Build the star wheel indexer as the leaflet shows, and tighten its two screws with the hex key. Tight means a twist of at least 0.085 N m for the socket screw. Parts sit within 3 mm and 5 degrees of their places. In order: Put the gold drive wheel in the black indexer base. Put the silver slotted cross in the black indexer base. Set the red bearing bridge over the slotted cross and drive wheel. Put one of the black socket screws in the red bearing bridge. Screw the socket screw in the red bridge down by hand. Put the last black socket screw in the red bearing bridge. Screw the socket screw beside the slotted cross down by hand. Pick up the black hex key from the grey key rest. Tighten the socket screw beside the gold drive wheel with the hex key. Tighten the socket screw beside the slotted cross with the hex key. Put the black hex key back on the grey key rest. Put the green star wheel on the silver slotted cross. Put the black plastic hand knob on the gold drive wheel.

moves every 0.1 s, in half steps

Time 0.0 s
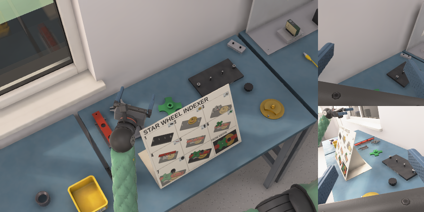C557 R664832532401507491491498600110e784926494 L474823476522507597597510478110e477902329

R504498498 L504496498
R504494498 L504494498
R503486500e496490502 L504486498e498484503
R503474500e494478501 L503472500e499472502
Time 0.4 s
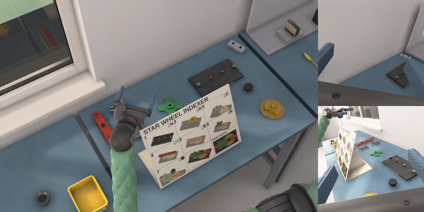C557 R664830532401507491491498600110e784924494 L474821476522507597597510478110e477901329

R504464498e496466499 L503460500e499460502
R504456498e498458503 L504454498e496452502
R503444500e497450510 L504444498e493444503
R503448500e496454509 L502446497e493446503
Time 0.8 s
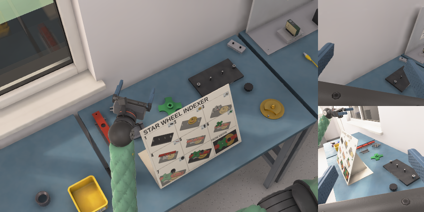C557 R664821532401507491491498600110e784915494 L475812476522507597597510478110e476892329

R503454500e496458505 L501452498e496450502
R504458498e496462502 L503458500e499456502
R504454498e496458502 L504454498e498454503
R504456498e496458502 L504454498e498452503
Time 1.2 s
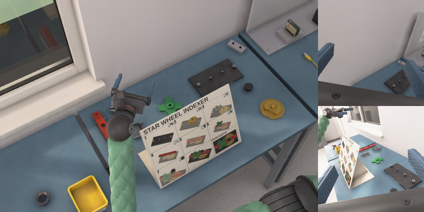C557 R664810532401507491491498600110e784906495 L474802476522507597597510478110e476882330

R504456498e496458502 L504454498e496452502
R504458498e496462502 L504456498e499454502
R503460500e496462502 L504458498e499456502
R503458500e496460502 L504456498e498454503
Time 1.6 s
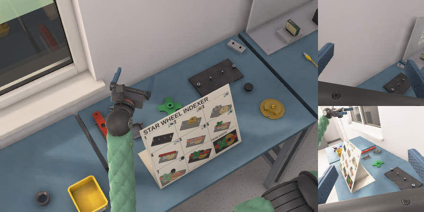C557 R664802533401507491491498600110e784897495 L474793476522507597597510478110e476873329

R504454498e495458504 L504454498e496452502
R504458498e496462502 L504456498e498454503
R504456498e496460502 L504454498e496452502
R504458498e496462502 L504456498e498454503
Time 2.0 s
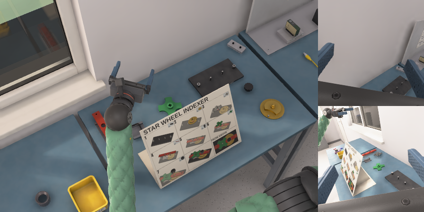C557 R664793532401507491491498600110e784888495 L474784476522507597597510478110e476864329

R504456498e496460502 L503456500e498454503
R503464500e497464498 L503462500e500458503
R503472500e496472495 L504470498e502466501
R504486498e495488496 L504484498
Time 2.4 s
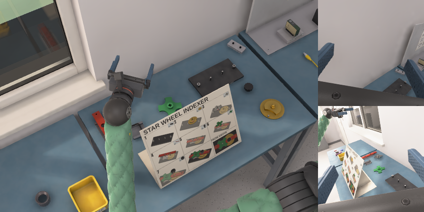C557 R664786533401507491491498600110e784880494 L474777476522507597597510478110e477857329

Re496498502
L504496498
hold
hold
